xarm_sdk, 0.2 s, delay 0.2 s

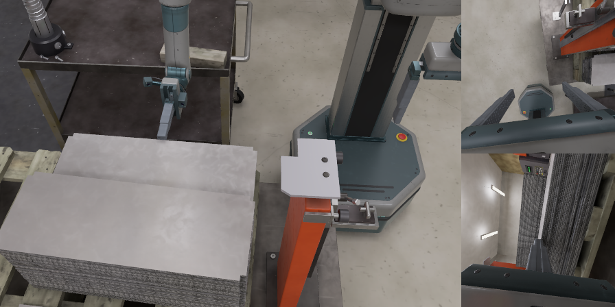R 425 -716 245, 100 -4 0, 0 0 -100, 0. L 592 -115 547, 0 0 -100, 0 -100 0, 128. Camera 1197 -477 1195, -60 -4 -80, -6 100 0
right.set_servo_cartesian([425.5, -716.0, 245.3, -89.9, 0.2, -92.3])
right.set_gripper_position(0)
left.set_servo_cartesian([592.4, -114.7, 546.7, -179.9, 0.1, 0.0])
left.set_gripper_position(850)

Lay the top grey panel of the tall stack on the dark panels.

right.set_servo_cartesian([416.8, -715.0, 246.2, -89.8, 0.2, -92.3])
left.set_servo_cartesian([592.7, -115.0, 546.6, -179.9, 0.1, 0.0])
